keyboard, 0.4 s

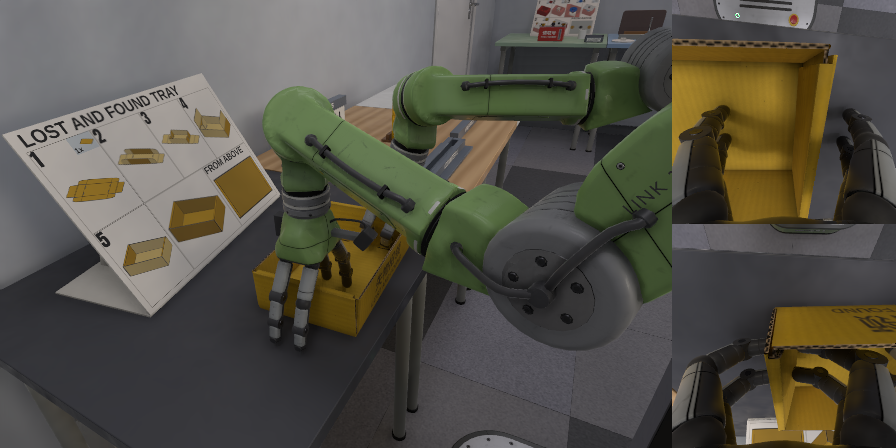R 63 388 644, -23 96 12, -43 1 -90, 19, tips 18 -16 128, 18 19 129, -18 16 130, -18 -16 128. L -48 391 469, -1 100 -2, -43 -2 -90, 126, tips 19 74 147, 18 -69 148, -18 -73 147, -18 74 147. Base. Camera 1169, -2 49 87, 100 5 0

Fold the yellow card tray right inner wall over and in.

R> x18 thumb 0 3 -1 index 0 -3 -1 middle 0 -2 -1 ring 0 4 -2 L> d1 r64 w1 i3 l1 index 0 -14 -4 middle 0 -4 -2
